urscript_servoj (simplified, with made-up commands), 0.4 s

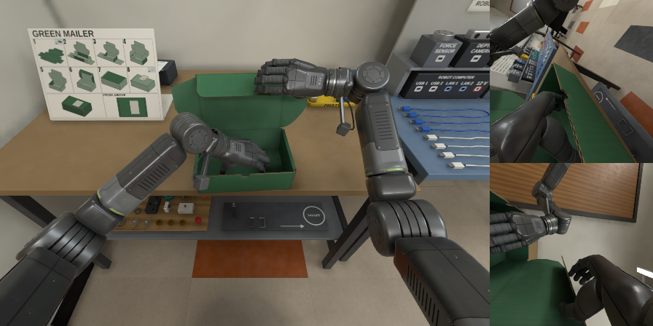R joints 69 11 -10 62 96 -79 -114, 675 -57 992, 63 68 -38, -53 73 43, 51, tips 15 13 124, 21 80 125, 4 79 125, -12 77 122, -28 79 109. L joints 64 20 -49 90 63 -70 -44, 573 3 795, 35 -2 -93, -4 100 -3, 96, tips 15 14 122, 21 -102 125, 4 -106 125, -12 -107 122, -28 -103 103. Torso joints 179. Base. Head 0 37. Camera 162 0 1261, 69 0 -73, 0 -100 0
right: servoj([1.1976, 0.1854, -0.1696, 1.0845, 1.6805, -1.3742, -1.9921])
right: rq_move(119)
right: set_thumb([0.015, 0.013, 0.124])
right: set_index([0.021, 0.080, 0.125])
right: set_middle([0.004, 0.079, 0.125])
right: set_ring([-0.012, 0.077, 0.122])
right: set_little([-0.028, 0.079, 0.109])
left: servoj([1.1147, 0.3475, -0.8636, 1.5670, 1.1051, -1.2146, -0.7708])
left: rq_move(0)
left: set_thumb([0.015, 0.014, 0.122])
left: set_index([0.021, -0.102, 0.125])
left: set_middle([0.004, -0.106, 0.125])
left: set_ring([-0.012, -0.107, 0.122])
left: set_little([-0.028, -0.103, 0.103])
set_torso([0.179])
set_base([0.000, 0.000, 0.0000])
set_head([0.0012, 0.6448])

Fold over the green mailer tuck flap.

right: servoj([1.1683, 0.1554, -0.0657, 1.0156, 1.8247, -1.4027, -1.8639])
right: rq_move(116)
right: set_index([0.021, 0.080, 0.126])
right: set_middle([0.004, 0.080, 0.125])
right: set_ring([-0.012, 0.081, 0.122])
right: set_little([-0.028, 0.083, 0.109])
left: servoj([1.1027, 0.3481, -0.8684, 1.5581, 1.1062, -1.2091, -0.7788])
left: rq_move(21)
left: set_thumb([0.021, 0.008, 0.124])
left: set_index([0.023, -0.092, 0.128])
left: set_little([-0.028, -0.104, 0.102])
set_base([0.000, 0.000, 0.0002])
